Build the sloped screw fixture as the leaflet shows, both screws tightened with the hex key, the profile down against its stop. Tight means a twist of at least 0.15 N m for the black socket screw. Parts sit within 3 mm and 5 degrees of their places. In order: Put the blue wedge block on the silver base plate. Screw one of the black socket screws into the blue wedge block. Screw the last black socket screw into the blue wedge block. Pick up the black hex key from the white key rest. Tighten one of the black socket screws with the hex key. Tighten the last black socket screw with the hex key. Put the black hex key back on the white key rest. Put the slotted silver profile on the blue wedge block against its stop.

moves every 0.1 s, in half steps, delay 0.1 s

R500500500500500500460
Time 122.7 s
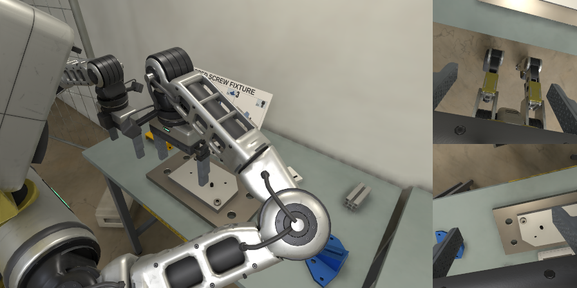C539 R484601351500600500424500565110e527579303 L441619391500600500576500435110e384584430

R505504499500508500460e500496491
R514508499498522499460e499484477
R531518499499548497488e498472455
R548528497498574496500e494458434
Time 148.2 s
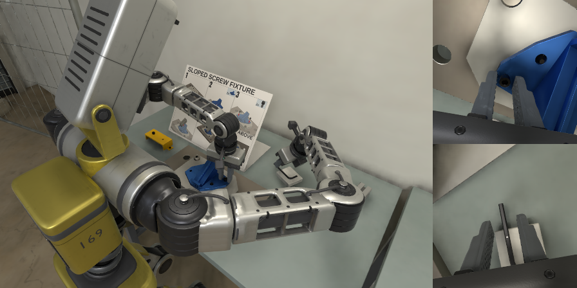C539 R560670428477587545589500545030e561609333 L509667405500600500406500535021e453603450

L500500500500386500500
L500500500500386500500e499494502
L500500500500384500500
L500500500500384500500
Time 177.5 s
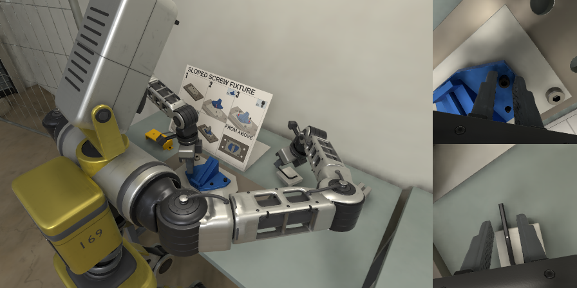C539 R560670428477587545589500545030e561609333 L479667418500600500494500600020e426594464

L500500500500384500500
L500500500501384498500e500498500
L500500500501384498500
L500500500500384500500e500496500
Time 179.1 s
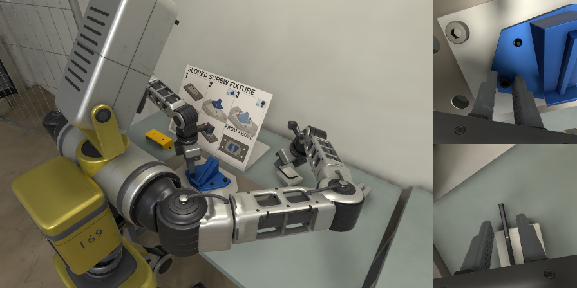C539 R560670428477587545589500546030e561609333 L479667418500600500545500411020e426595464

L498498499500386500500
L500498500500386500500e500496500
L500500500498392499500
L500500500498432499500
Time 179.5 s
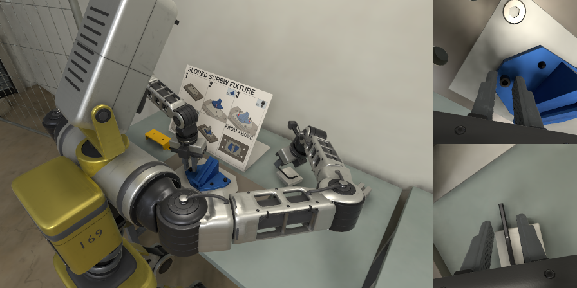C539 R560670428477587545589500546030e561609333 L479667418500600501597500478020e426594464

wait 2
L500500500500500500500
hold
L500500500500500500488
hold
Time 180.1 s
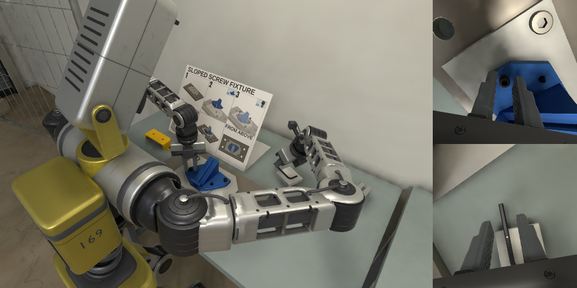C539 R560670428477587545589500545030e561609333 L479666418500600500600500508020e426595464

hold
hold
L500502500500508500500
L500502500500550500497
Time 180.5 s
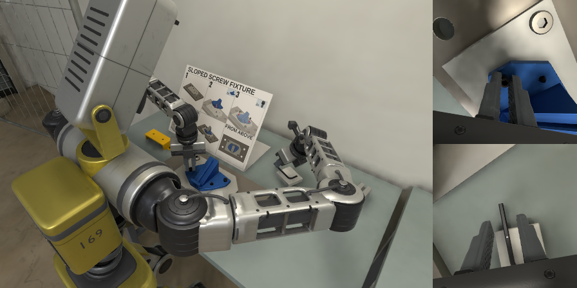C539 R560670428477587545589500545030e561609333 L479666418500600500600500508011e426595464

L501502498500594500500e503496499
L501502498500612500500
L501502498500616500500
L501502498500618500500e504496498
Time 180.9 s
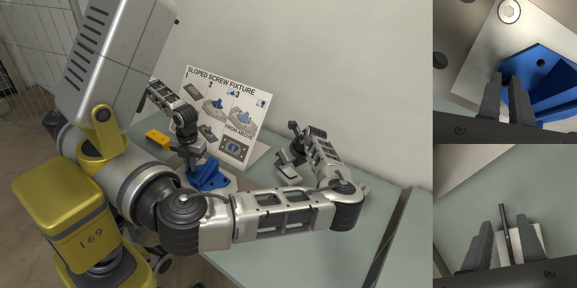C539 R560670428477587545589500546030e561609333 L479666418500600500587500451011e426594464

L501502498500618500500
L501502498500616500500
L501502498500616500500
L501502498500616500500e503500499
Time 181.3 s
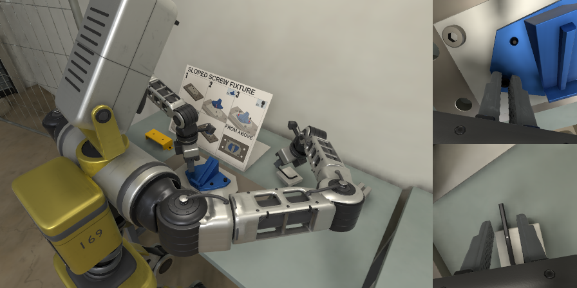C539 R560670428477587545589500545030e561609333 L479667418500600500516500401011e426594464

L499502497500616500500
L499502497500616500500
L499502497500616500500e500496500
L499502497500616500500
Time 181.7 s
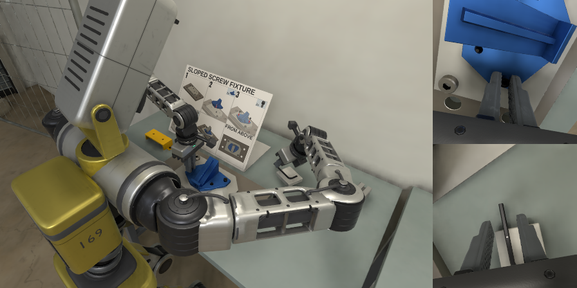C539 R560670428477587545589500545030e561609333 L479667418500600500434500425011e426595464

L499502497500616500500
L498502499500616500500
L498502499500618500500e501496498
L498502499499618502500
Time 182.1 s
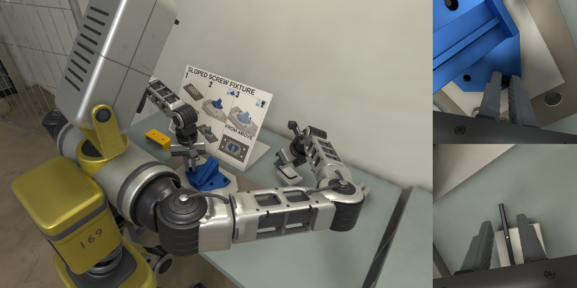C539 R560670428477587545589500545030e561609333 L479667418500600500400500504011e426594464

L498502499499616502500
L498502499500616500500
L500502500500616500500e500496500
L500502500500616500500
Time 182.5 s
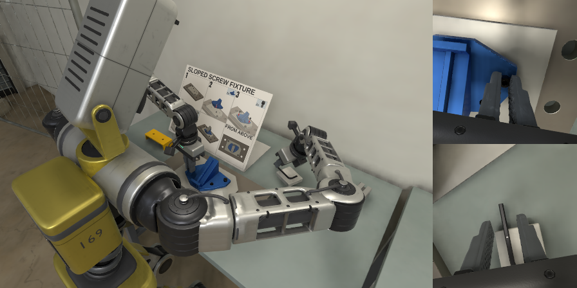C539 R560670428477587545589500546030e561609333 L478667418500600500441500581011e426594464

L500502500500616500500
L500502500500616500500
L500502500500608500509e500496500
L500502500500568500500
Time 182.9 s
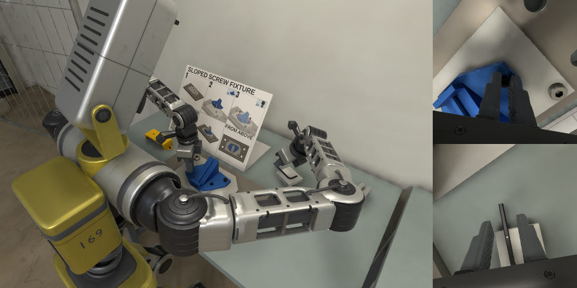C539 R560670428477587545589500546030e561609333 L478667418500600500526500597011e426594464

hold
hold
L500498500500492500500
L500498500500450500500
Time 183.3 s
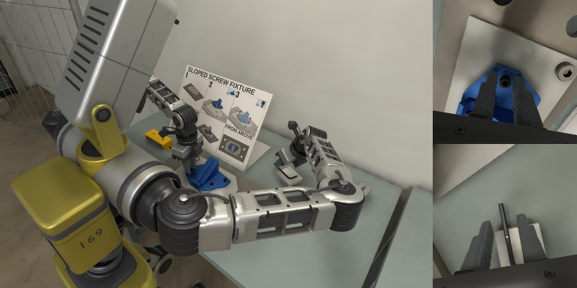C539 R560670428477587545589500545030e561609333 L478667418500600500553500585020e426593464

L500500500500406500500
L502500501500388500500e500500500
L502500501500384500500
L500500500500384500500
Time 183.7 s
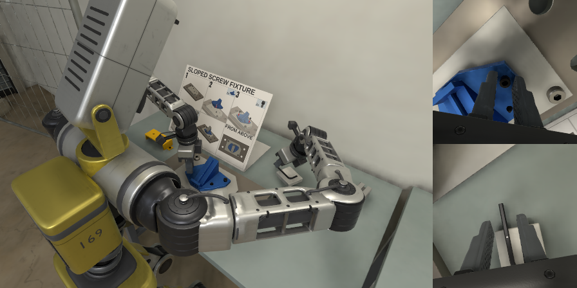C539 R560670428477587545589500546030e561609333 L479667418500600500497500600020e426594464

L498500499500384500500e500498500
L500500500500384500500
L500500500500384500500
L500500500500384500500e500498500
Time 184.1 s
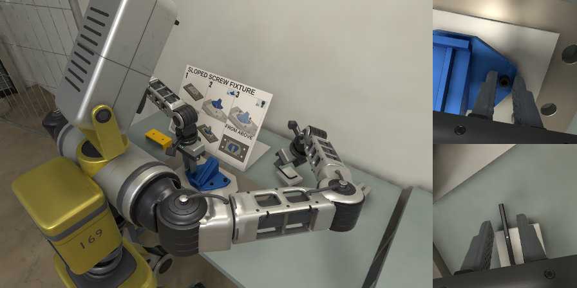C539 R560670428477587545589500546030e561609333 L479667418500600500420500561020e426594464

L500500500500386500500
L500500500500386500500
L500502500500384500500
L500500500500384500500e504498498
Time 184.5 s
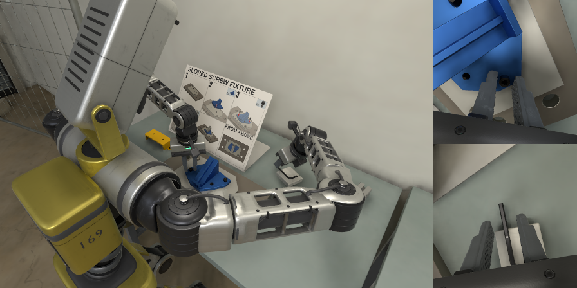C539 R560670428477587545589500545030e561609333 L479667418500600500403500477020e426594464

L500500500500384500500
L501500498500384500500
L500500500500384500500e504500498
L500500500500384500500
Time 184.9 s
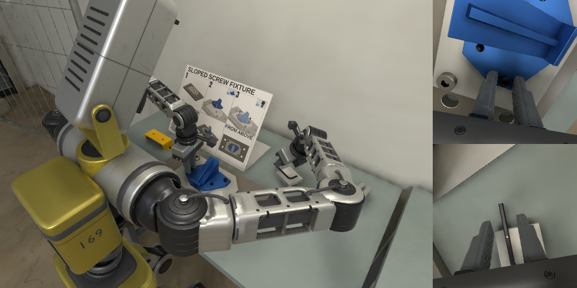C539 R560670428477587545589500545030e561609333 L479667418500600500457500410020e426595464

L500500500500384500500
L500500500500384500500e500500500
L500500500500384500500
L500500500500384500500
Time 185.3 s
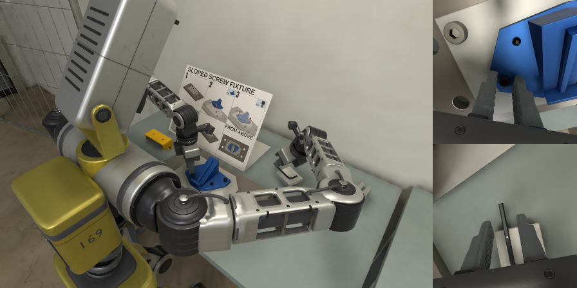C539 R560670428477587545589500546030e561609333 L479667418500600500543500410020e426595464

L500500500501384498500e500498500
L500500500501384498500
L501500498500394500500
L500500500498434499500
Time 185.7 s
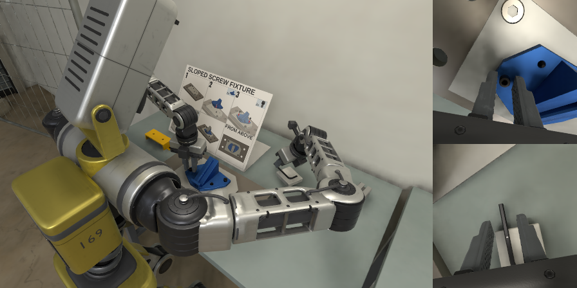C539 R560670428477587545589500546030e561609333 L479667418500600501597500476020e426595464

hold
L500500500500496500500
hold
hold
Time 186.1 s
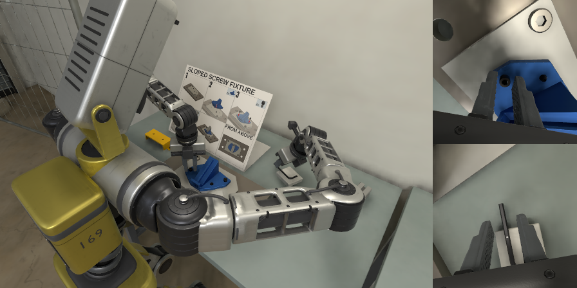C539 R560670428477587545589500545030e561609333 L479667418500600500600500506020e426596464

L500500500500502500489
hold
hold
hold
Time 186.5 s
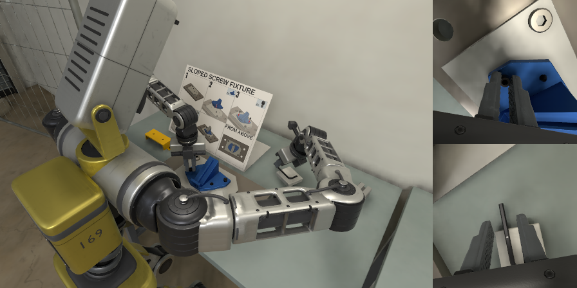C539 R560670428477587545589500545030e561609333 L479667418500600500600500505011e426595464

L500500500500508500500
L500502500500548500497e500496500
L500502500500592500497
L500502500500612500500
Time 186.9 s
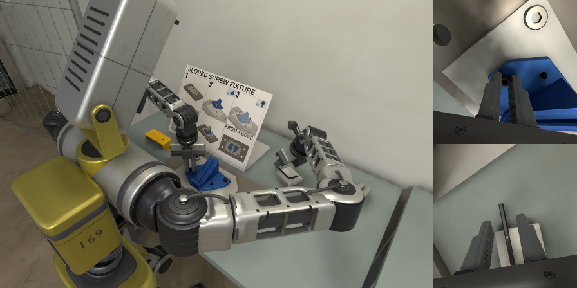C539 R560670428477587545589500545030e561609333 L479667418500600500599500489011e426595464

L500502500500616500500e500496500
L500502500500618500500
L501502498500618500500
L501502498500616500500
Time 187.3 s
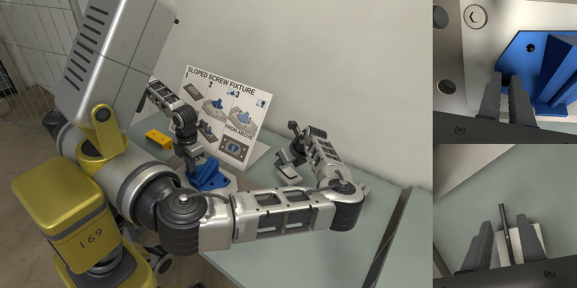C539 R560670428477587545589500546030e561609333 L479667418500600500555500417011e426594464

L501502498500616500500e500494500
L501502498500616500500
L501502498500616500500
L501502498500616500500
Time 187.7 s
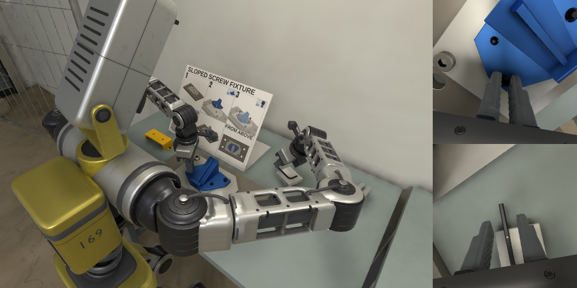C539 R560670428477587545589500546030e561609333 L478667418500600500470500405011e426594464

L501502498500616500500e504496498
L501502498500616500500
L501502498500616500500
L501502498500616500500
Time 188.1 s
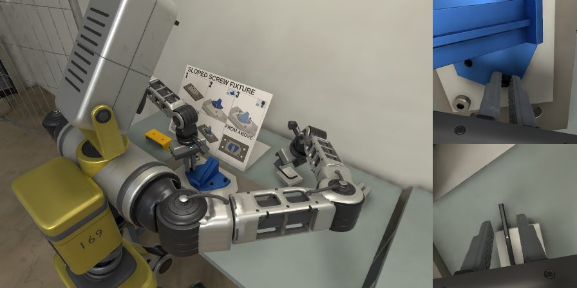C539 R560670428477587545589500545030e561609333 L479667418500600500407500463011e426594464

L501502498500616500500e503498499
L501502498500618500500
L501502498500618500500
L499502497499616502500
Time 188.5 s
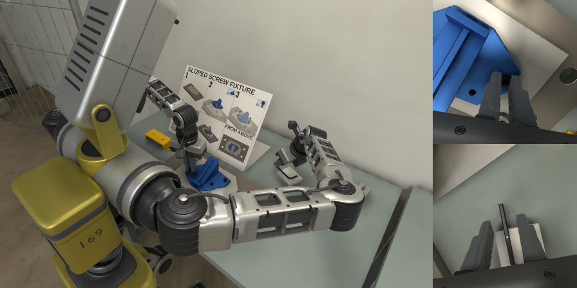C539 R560670428477587545589500545030e561609333 L479667418500600500413500549011e426594464

L499502497499616502500e503498499
L499502497500616500500
L499502497500616500500
L500502500499616502500
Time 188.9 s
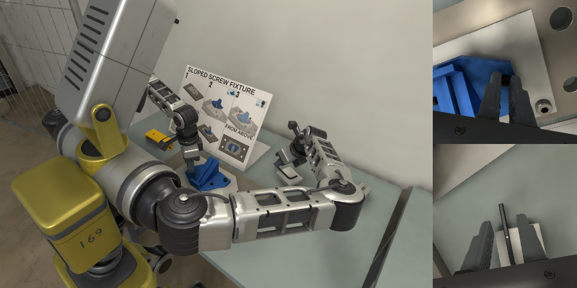C539 R560670428477587545589500546030e561608333 L479667418500600501483499599011e427594464

L500502500499608502509e500498500
L500502500500566500500
L498502499500524500500
hold
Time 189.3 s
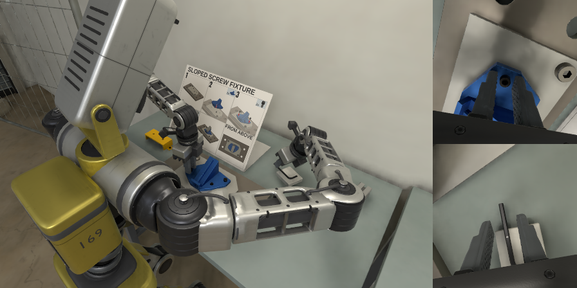C539 R560670428477587545589500545030e561609333 L479667418500600501553499585020e427594464

L500500500500490500500
L500500500500448500500
L500500500500406500500e500498500
L500500500500388500500
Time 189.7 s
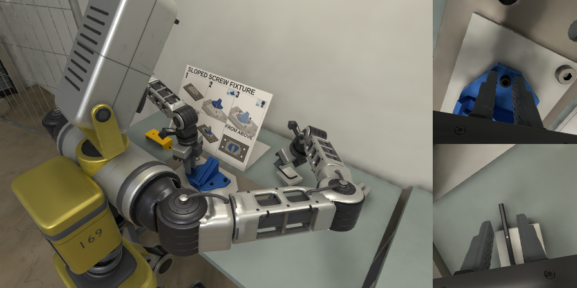C539 R560670428477587545589500546030e561609333 L479667418500600501540499592020e427594464

L502500501500386500500
L502500501500384500500e500498500
L500500500500384500500
L500500500500384500500
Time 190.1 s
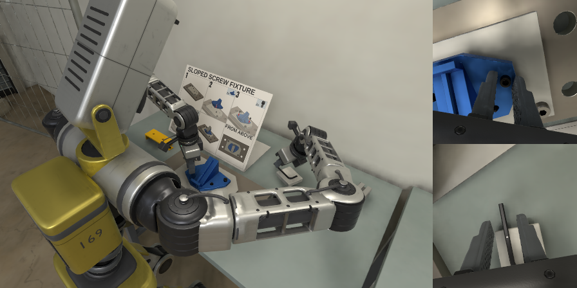C539 R560670428477587545589500545030e561609333 L479667418499600500456500590020e427594464

L500500500500384500500
L500500500500384500500e501494498
L500500500500384500500
L498500499500384500500
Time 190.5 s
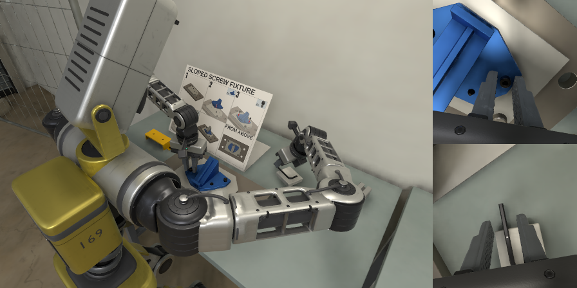C539 R560670428477587545589500545030e561609333 L479667418500600500403500522020e426594464

L500500500500384500500
L500500500500386500500
L500500500500386500500e500498500
L500500500500384500500
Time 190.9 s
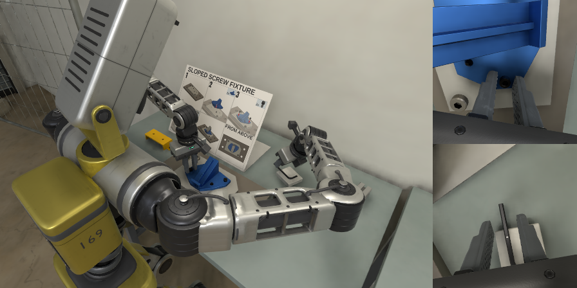C539 R560670428477587545589500545030e561609333 L479667418500600500421500439020e426595464

L500500500500384500500
L500500500500384500500e504500498
L500500500500384500500
L500500500500384500500
